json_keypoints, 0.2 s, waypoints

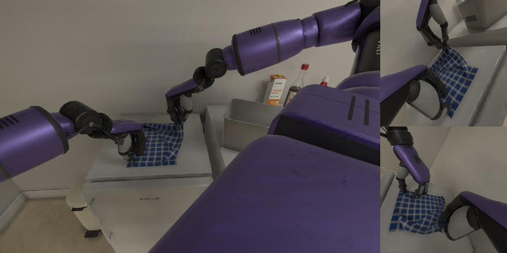R 626 -585 132, 0 0 -100, 98 17 0, 0, tips 27 77 214, 36 99 219, 7 97 217, -22 95 213, -49 99 191. L 691 -342 28, 1 -2 -100, -34 94 -2, 27, tips 27 -58 216, 36 -110 219, 7 -113 219, -22 -110 213, -48 -114 191. Head -49 34. Camera 118 -67 605, 53 -62 -57, -75 -66 1
{"right": {"points": [625.8, -584.5, 251.8, 616.0, -586.3, 131.8, 635.7, -582.9, 131.8], "thumb": [26.6, 77.3, 214.4], "index": [36.1, 99.4, 219.0], "middle": [7.2, 96.7, 217.5], "ring": [-22.3, 95.0, 212.6], "little": [-48.7, 98.7, 191.2]}, "left": {"points": [690.8, -339.1, 148.1, 683.3, -319.7, 27.6, 699.5, -363.8, 28.7], "thumb": [26.7, -58.2, 216.1], "index": [36.4, -110.1, 218.5], "middle": [6.8, -112.7, 218.5], "ring": [-21.9, -110.3, 212.6], "little": [-48.2, -113.6, 191.0]}, "head": [-0.854, 0.601]}

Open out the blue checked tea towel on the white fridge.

{"right": {"points": [626.6, -584.6, 251.7, 616.5, -586.3, 131.7, 636.6, -582.7, 131.7], "thumb": [29.6, 97.8, 205.9], "index": [35.3, 84.1, 213.6], "middle": [7.4, 92.2, 215.6], "little": [-48.6, 99.1, 191.2]}, "left": {"points": [690.5, -338.5, 147.5, 685.7, -325.9, 27.1, 697.6, -357.6, 28.1], "thumb": [27.7, -67.2, 214.1], "index": [36.4, -107.1, 217.9], "middle": [7.0, -110.1, 218.0], "ring": [-21.9, -108.3, 212.6], "little": [-48.2, -113.3, 191.1]}}
